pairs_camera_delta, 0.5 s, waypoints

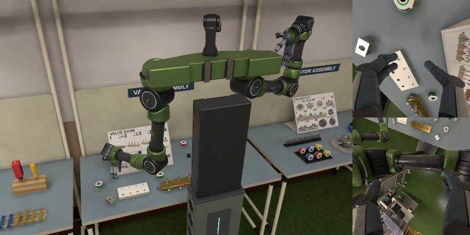R 528 -302 1480, -42 90 12, 63 19 76, 126, tips 0 -75 146, 12 74 147, -12 74 147. L -371 355 1832, 2 88 48, 19 -47 86, 56, tips 0 37 146, 12 -36 146, -12 -36 147. Base. Camera 2111, 0 -88 -48

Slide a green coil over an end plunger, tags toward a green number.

R: position x=-1 y=+0 z=+0 | L: position x=-121 y=+41 z=+11 rotation rx=-0.3 ry=-20.2 rz=-10.4 grip=+1 thumb thumb_x=+0 thumb_y=+0 thumb_z=+0 index index_x=+0 index_y=+0 index_z=+0 middle middle_x=+0 middle_y=+0 middle_z=+0 | base forward=+0 left=+0 turn_left=+0.0
